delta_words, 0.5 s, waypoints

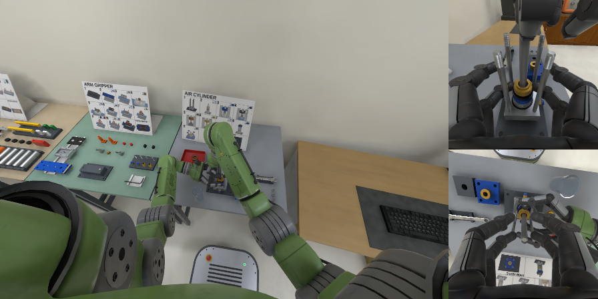R -17 643 341, 0 100 0, -100 0 1, 23, tips 18 -20 146, 18 19 146, -18 20 147, -18 -19 147. L -19 726 359, 96 26 -14, -14 0 -99, 73, tips 18 44 147, 18 -44 147, -18 -22 147, -18 22 146. Base. Camera 826, 0 81 59, 100 0 0

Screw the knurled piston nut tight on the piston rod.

R away 1 tipaway 0 close 23t500514497i500483495m500482495r500516495 L left 1 up 1 open 1t500500500i500500500m500509498r500493498 B500500500
